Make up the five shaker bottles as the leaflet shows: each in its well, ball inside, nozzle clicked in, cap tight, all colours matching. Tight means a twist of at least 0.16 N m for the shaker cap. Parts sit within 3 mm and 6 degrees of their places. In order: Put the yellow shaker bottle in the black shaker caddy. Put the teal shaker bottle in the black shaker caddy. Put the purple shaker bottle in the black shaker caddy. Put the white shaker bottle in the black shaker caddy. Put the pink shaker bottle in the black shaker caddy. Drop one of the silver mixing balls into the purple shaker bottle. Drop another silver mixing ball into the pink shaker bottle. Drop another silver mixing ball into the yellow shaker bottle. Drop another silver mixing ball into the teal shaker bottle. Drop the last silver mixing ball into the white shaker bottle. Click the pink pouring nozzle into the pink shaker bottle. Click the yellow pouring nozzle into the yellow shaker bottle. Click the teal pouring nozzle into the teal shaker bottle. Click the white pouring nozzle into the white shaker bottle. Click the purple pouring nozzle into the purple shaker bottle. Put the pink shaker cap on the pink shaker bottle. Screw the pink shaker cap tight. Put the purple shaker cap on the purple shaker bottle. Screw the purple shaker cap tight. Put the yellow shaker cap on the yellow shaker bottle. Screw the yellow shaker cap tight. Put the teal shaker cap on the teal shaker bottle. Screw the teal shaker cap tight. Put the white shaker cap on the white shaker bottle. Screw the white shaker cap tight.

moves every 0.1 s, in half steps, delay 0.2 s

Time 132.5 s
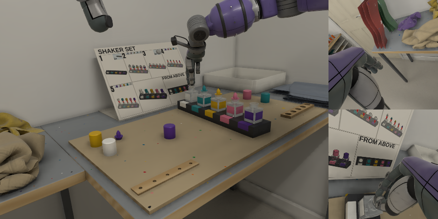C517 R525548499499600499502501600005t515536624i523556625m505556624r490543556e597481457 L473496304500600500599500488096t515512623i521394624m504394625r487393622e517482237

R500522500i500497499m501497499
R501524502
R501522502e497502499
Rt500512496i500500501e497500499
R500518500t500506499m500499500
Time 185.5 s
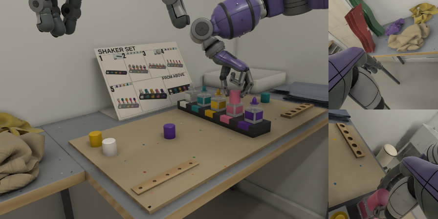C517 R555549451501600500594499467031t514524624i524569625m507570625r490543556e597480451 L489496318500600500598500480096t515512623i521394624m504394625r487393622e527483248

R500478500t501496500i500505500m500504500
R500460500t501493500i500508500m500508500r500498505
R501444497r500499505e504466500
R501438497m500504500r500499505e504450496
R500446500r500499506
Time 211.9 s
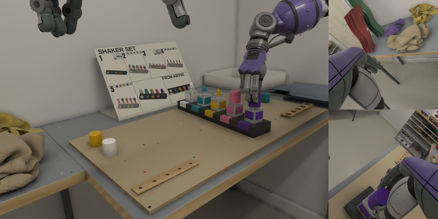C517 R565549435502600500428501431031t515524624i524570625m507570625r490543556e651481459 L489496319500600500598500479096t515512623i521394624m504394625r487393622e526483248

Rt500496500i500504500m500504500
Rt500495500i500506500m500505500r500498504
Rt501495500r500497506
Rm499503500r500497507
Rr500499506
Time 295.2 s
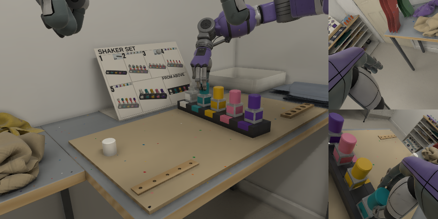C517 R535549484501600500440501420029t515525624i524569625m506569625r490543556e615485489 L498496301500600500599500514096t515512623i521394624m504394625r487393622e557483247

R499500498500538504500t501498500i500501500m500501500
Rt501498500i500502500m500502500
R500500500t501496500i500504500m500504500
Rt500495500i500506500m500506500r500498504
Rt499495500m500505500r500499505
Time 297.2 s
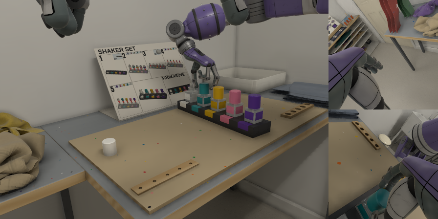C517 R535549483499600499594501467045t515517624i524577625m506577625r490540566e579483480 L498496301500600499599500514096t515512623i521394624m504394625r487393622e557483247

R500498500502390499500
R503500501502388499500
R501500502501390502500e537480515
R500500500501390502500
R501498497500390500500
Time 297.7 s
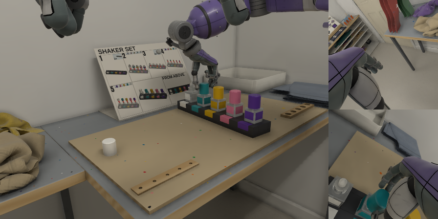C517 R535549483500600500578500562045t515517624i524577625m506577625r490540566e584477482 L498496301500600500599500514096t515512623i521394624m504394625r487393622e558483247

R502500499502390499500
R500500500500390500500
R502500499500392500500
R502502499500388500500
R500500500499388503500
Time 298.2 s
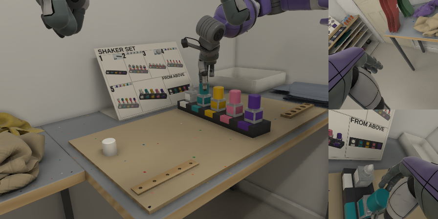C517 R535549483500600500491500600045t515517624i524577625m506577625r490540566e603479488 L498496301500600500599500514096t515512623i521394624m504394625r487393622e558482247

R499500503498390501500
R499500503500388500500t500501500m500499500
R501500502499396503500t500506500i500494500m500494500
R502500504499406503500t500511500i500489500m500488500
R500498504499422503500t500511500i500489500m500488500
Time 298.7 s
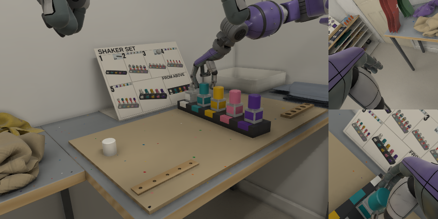C517 R535549483501600501416501554045t515517624i524577625m506576625r490540566e625485488 L498496301500600500599500514096t515512623i521394624m504394625r487393622e558482247

R497498504498452501500t500500501i500499500m500501500
Rt500503499m500500499
R498500501498498501500t500511497i499499499m500497498r500500497
Rt501516495i499494498m500493497
Rt500514496i499493498m499492497r500500497
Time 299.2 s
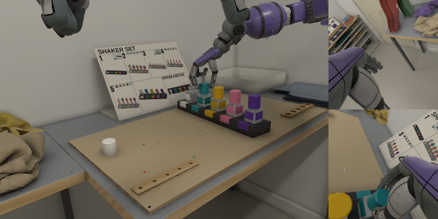C517 R535549483500600500401500512031t516525624i524570625m506570625r490540565e632487487 L498496301500600499599500514096t515512623i521394624m504394625r487393622e558482247

Rt500515496i499490498m499489496r500500497
Rm500489497
R500500500500502500500r500500497
R503500501499526498500t501516496i499492498r500501497
R504502500499558498500
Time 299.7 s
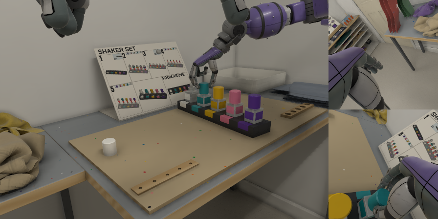C517 R535549483500600500401500513028t515525624i524568625m507569625r490540560e633487487 L498496301500600499599500514096t515512623i521394624m504394625r487393622e558482247

R503502501500582500500
R500502500500598500500i499493499r500501498
R500500500500606500500
R499502498502610499500
R499502498501610497500
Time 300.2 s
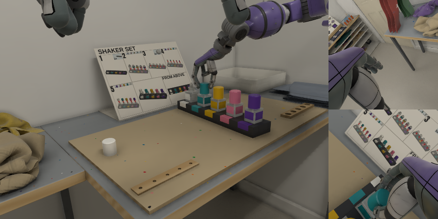C517 R535549483499600499433500574028t514525624i524568625m507569625r490542557e623485488 L498496301500600499599500514096t515512623i521394624m504394625r487393622e558482247

R499502498501610497500
R500502500501608497500
R502502499501610497500
R502502499499612498500e408496477
R502502499499610498500
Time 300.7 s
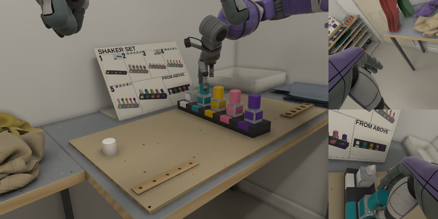C517 R535549483499600500524500597028t514525624i524568625m507569625r490542556e597482487 L498496301500600499599500514096t515512623i521394624m504394625r487393622e558482247

R502502499499608498500e435490477
R503502501499608498500e445486478
R501502502499610498500
R501502502499610498500t503517496m499491497r500501499e471506486
R502504499500610500500
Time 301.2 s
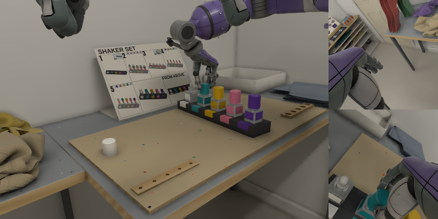C517 R535549483500600500594500534028t514525624i524567625m507569625r490542556e581481481 L498496301500600499599500514096t515512623i521394624m504394625r487393622e557483247

R502504499500608500500
R502504499498604501500
R501502502498592501500
R501502502500580500500
R500502500500572500500
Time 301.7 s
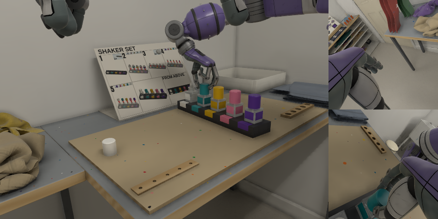C517 R535549483500600500583500445028t515525624i524567625m506569625r490543555e581484481 L498496301500600499599500514096t515512623i521394624m504394625r487393622e558483247

R501502502500572500500e534496514
R501502502498572501500
R500504500498572501500
R503504501500574500500
R501502502500566500500t509517496
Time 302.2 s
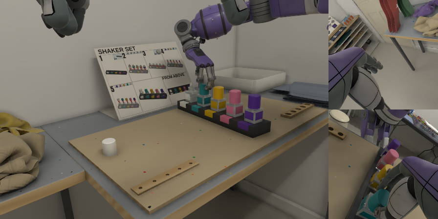C517 R535549483500600500533500406028t511525624i525566625m507569625r490543555e590484485 L498496301500600500599500514096t515512623i521394624m504394625r487393622e558483247

R500500500500488500500
Rt513517496m499490497
hold
hold
hold
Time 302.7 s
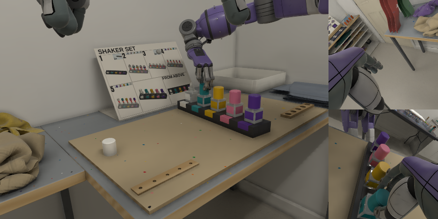C517 R535549483501600500525500403028t514525624i525567625m506568625r490543555e592485485 L498496301500600500599500514096t515512623i521394624m504394625r487393622e557483247

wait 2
R500500500t506514497i498495498m500494498
R501498502t502505499i499498499m500498499
Rt500499500i500501500m500501500
Ri500501500m500501500
R500498500t501498500i500502500m500501500
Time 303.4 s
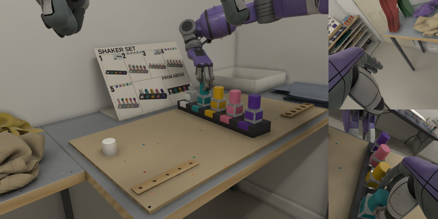C517 R535549483501600500526500403029t514525624i524568625m506569625r490543555e592485485 L498496301500600499599500514096t515512623i521394624m504394625r487393622e557483247

R499496498500494500500t501498500i500502500m500502500
R499496498500458500500t501494500i500507500m500505500r500499502
R499498498498418501500t501493500i500508500m500507500r500499505
R497500499498398501500r500498507e441492476
R497500499500392500500i499503500r500498507
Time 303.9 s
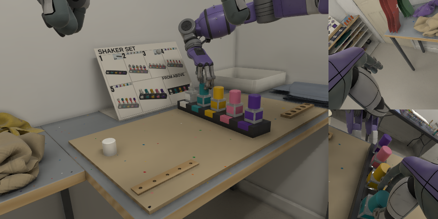C517 R536548483500600500543500410039t514519624i525573625m506574625r490542556e586485483 L498495301500600499599500514096t515512623i521394624m504394625r487393622e557483247

R500496500502392499500r500499505
R500496500502394499500e479476488
R500496500500394500500r500500502
R500496500500394500500e500474500
R500498500500394500500
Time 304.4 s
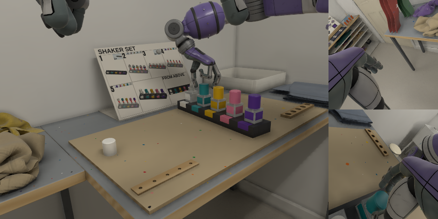C517 R535548483500600500599500483048t515515624i524578625m506578625r490541565e579480480 L498496301500600499599500514096t515512623i521394624m504394625r487393622e557483247

R497492499500400500500
R495476494500436500500
R488458486500474500500
R473456473500480500500
R457468459502470499500
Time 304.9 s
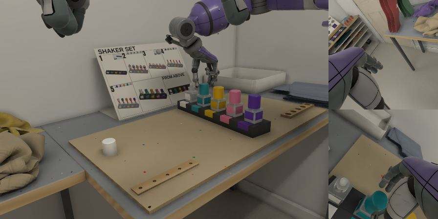C517 R535545483500600500584500555048t515515624i524578625m506578625r490540566e582476481 L498496301500600500599500514096t515512623i521394624m504394625r487393622e558483247

R446490446500462500500
R441508440500460500500e449490469
R440518438500460500500e447494466
R442516442500460500500e449498465
R442516442498460501500e454500465
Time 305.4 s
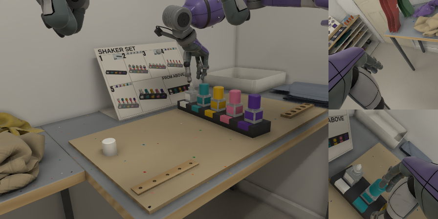C517 R524540472500600500566500576048t515515624i524578625m506578625r490540566e574473477 L498496301500600499599500514096t515512623i521394624m504394625r487393622e557483247

R443516444500460500500
R442514442500458500500
R443518444500460500500
R437518442499460503500
R437518442499460503500i500501500m500501500
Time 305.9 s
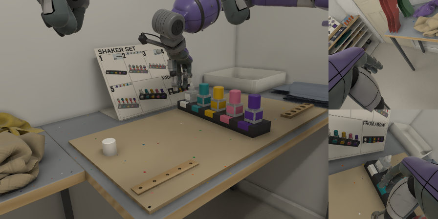C517 R507544455501600500531499595048t515515624i524578625m506578625r490540566e559473465 L498496301500600499599500514096t515512623i521394624m504394625r487393622e558483247

R438518439499460503500
R436516438499458503500
R438514439500458500500
R442514442500460500500
R443514444501460502500
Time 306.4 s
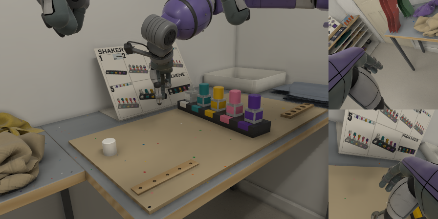C517 R491549440500600500495500600049t515515624i524579625m506579625r490540566e549476453 L498496301500600499599500514096t515512623i521394624m504394625r487393622e558483247

R443516444499460503500
R444518441499458503500
R446518440498460501500
R444518441500460500500
R444516441501460502500
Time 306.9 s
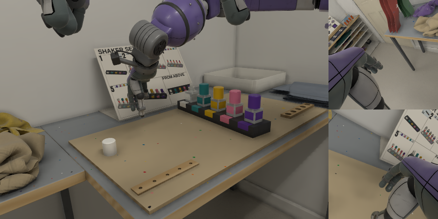C517 R476553425500600500459500591049t515515624i524579625m506579625r490540566e543479442 L498496301500600499599500514096t515512623i521394624m504394625r487393622e558483247

R445518443499460503500
R448522445499460503500
R461526461499468503500
R473528478499478503500
R486520489500488500500
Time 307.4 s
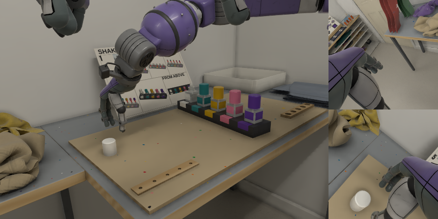C517 R462558410500600500430500571049t515515624i524579625m506579625r490540566e539485431 L498496301500600499599500514096t515512623i521394624m504394625r487393622e558483247

R495508498500496500500
hold
hold
R500512500
R500526500
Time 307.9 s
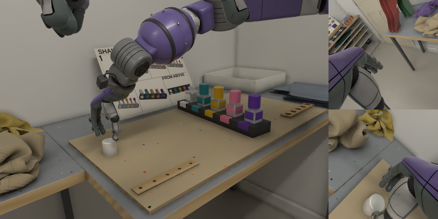C517 R459561408500600500425500566049t515515624i524579625m506579625r490540566e539487430 L498496301500600499599500514096t515512623i521394624m504394625r487393622e558483247

R503534501
R503528501t500503500i500498500m500497500
R501520502t500509500i500492500m500492500
R501512502t500512500i500488500m500488500
Rt500511500i500488500m500488500
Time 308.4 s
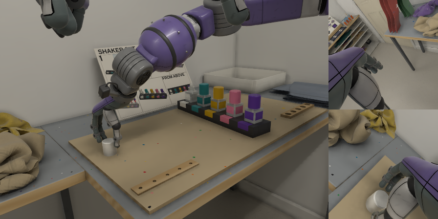C517 R460567408500600500425500566046t515516624i524578625m506577625r490540566e539491428 L498496301500600499599500514096t515512623i521394624m504394625r487393622e558483247

Rt500508500i500496500m500495500
R500500500t501502499i500499499m500499499
Rt501509498i499497499m500496498r500500498
R501498502t502516496i499492498m500492497r500500497
R506482513t501517495m500492497
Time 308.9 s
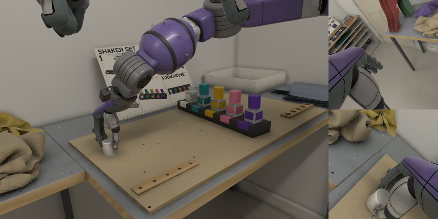C517 R460568408500600500425500566031t515524624i524569625m506569626r490540566e539491428 L498496301500600500599500514096t515512623i521394624m504394625r487393622e558483247

R517464530t501518495i499490498m500490497r500500497
R536456554500494500500r500500497
R552460573500488500500i498490498e536448598
R559470582500484500500r500500497e550452605
R559476582499484498500e557460597
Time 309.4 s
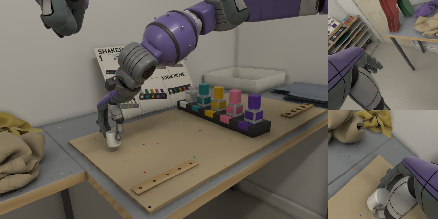C517 R465561416499600500423499564028t515525624i524568625m506568626r490540561e543483443 L498496301500600500599500514096t515512623i521394624m504394625r487393622e558483247

R554476582499484498500
R554476582499486498500r500501498
R557474583499486498500
R561474582499484498500
R562474585500484500500r500501499
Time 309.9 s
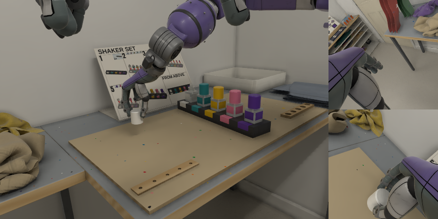C517 R480555437499600500415499553028t515525624i524569626m506568626r490541558e560475466 L498496301500600500599500514096t515512623i521394624m504394625r487393622e558483247

R562476583500486500500
R562478585499486498500e605508562
R562476585499484498500r500501499
R563476587501484497500
R560476584500484500500
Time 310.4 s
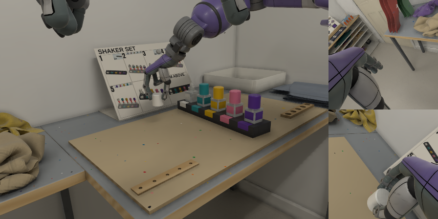C517 R494549456499600500409499542028t515525624i524568626m506568626r490542556e580474480 L498496301500600500599500514096t515512623i521394624m504394625r487393622e558483247

R559478582500486500500
R557478583500486500500
R556474581500484500500
R558476585501484497500
R556478581502484499500
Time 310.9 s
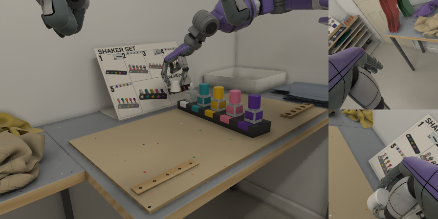C517 R511542480499600500404499528028t515525624i524568626m506568626r490543556e609479488 L498496301500600500599500514096t515512623i521394624m504394625r487393622e558483247

R552488573500486500500
R539500556500490500500
R524512535
R511510517
hold
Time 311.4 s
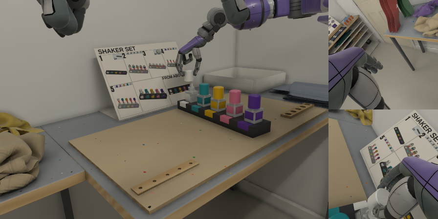C517 R524539498499600500401499517028t515525624i524568626m506568626r490543556e622483488 L498496301500600500599500514096t515512623i521394624m504394625r487393622e558483247

R501500502
hold
R500502500
R502510499
R504520500
R504530500
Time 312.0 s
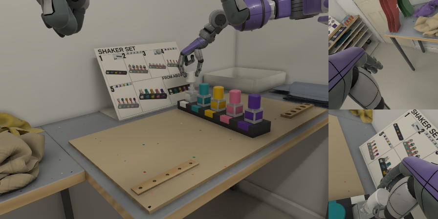C517 R525540499500600500401500517028t515525624i524568626m506568626r490543556e622484488 L498496301500600499599500514096t515512623i521394624m504394625r487393622e558483247

R503532501500508500500
R502524499499544498500t500517495
R499512498499582498500
R499508498502602499500
R500506500502608499500
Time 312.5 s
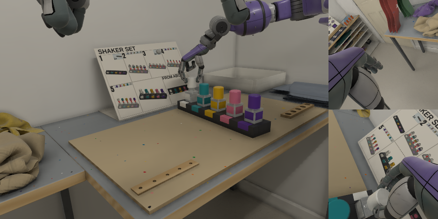C517 R525546499500600500407500536028t514525624i524568625m506568625r490543556e621484488 L498496301500600500599500514096t515512623i521394624m504394625r487393622e558483247

R501504502502610499500
R501504502502610499500
R501506502502610499500
R499504503499612498500
R498500501499610498500
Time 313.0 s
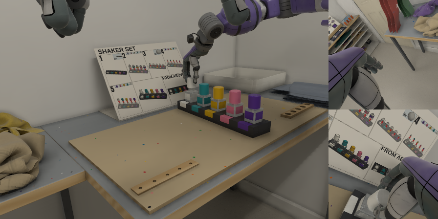C517 R525546499500600500475500597028t514525624i524568625m506568626r490543556e602480488 L498496301500600499599500514096t515512623i521394624m504394625r487393622e558483247

R499498498501610497500t503518496
R501500497501608497500
R499502498502608499500
R500504500502608499500
R500504500500610500500t502514497i499493499m500493498
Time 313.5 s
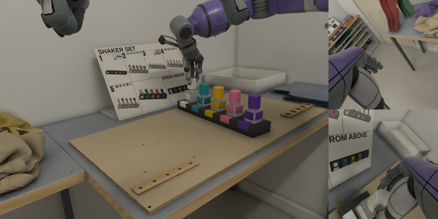C517 R525547500500600500566501575028t514525624i524568625m506568626r490543556e579482480 L498496301500600499599500514096t515512623i521394624m504394625r487393622e558483247

R500504500500606500500t501505499i500498499m500498499
R500504500499602498500t500499500i500501500m500501500
R500502500499562498500t500499500i500502500m500501500
R500502500500526500500t501499500i500502500m500502500
Rt501498500i500502500m500503500
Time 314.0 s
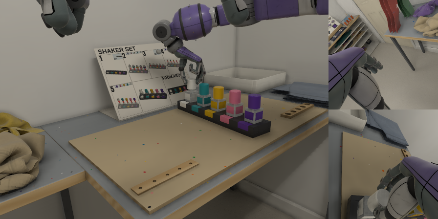C517 R525547500500600500600500492031t513523624i524569625m506569626r490543556e564488470 L498496301500600499599500514096t515512623i521394624m504394625r487393622e558483247

Rt501495500i500505500m500506500r500499502
Rt501493500i500507500m500507500r500499505
Rt501495500r500497506
Rt501498500r500498506
R500498500500496500500r500499505
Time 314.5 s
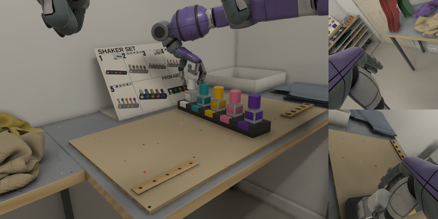C517 R525548500500600500599500488044t514517624i524576626m506576626r490542559e564488470 L498496301500600500599500514096t515512623i521394624m504394625r487393622e558483247

R498498501500464500500r500500504e516476514
R498498501500424500500
R501500502500398500500e554456540
R500500500500394500500
R500500500500392500500
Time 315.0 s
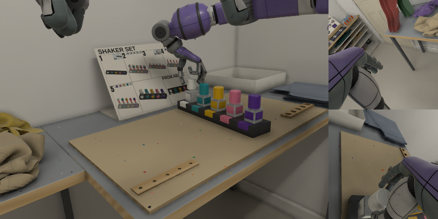C517 R525547500500600500597500523046t515516624i524577625m506577626r490540566e570482475 L498496301500600500599500514096t515512623i521394624m504394625r487393622e557483247

R499500498500392500500
R499500498500392500500
R499500498500392500500
R499500498498394501500
R501500497497392499500
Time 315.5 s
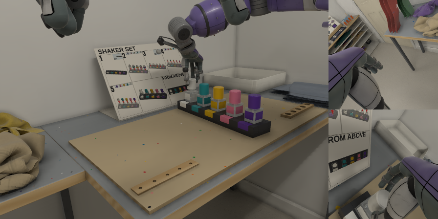C517 R525547500500600501545499589046t515516624i524577625m506577626r490540566e585478483 L498496301500600500599500514096t515512623i521394624m504394625r487393622e557483247

R501500497500394500500
R502500499500392500500
R501498502498392501500
R501498502498396501500t500501500i500499500m500498500
R501500502498404501500t500507500i500493500m500493500
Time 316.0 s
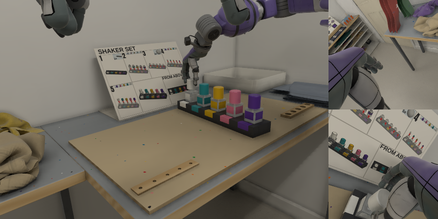C517 R525547499501600501444500583046t515516624i524577625m506577626r490540566e614482489 L498496301500600500599500514096t515512623i521394624m504394625r487393622e557483247

R501502502498412501500t500512500i500488500m500488500
R500500504496424502500t500511500i500488500m500488500
R498498505497454504500t500506500i500494500m500497500
R499500503499486503500t500503499i499498499m500498498
R500502500500528500500t500512497i499496498m500495497r500500498
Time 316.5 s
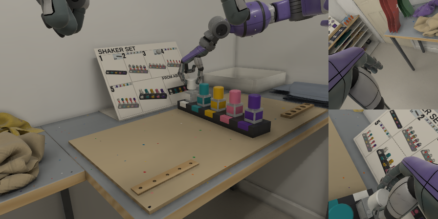C517 R525547499501600500402500519030t515523625i524567626m506568627r490540566e621484488 L498496301500600500599500514096t515512623i521394624m504394625r487393622e557483247

R500502500499562498500t501517496i498493498m500491497r500500497
R499500498500580500500t501514497i499494499m500493498
R499500498500592500500t502515496i499493498m500492497r500500497e463488503
R500500500500600500500t502518495i499492498m500490497r500500497
R500500500500608500500e420474500
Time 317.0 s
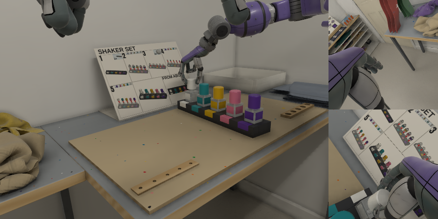C517 R525547499500600500417500556029t514524624i524567626m506569626r490540563e618484489 L498496301500600499599500514096t515512623i521394624m504394625r487393622e557483247

R500502500502608499500r500500497
R501500502502610499500
R500502500501610497500
R500502500499608498500t503517495r500501498
R499500498499608498500e408496468
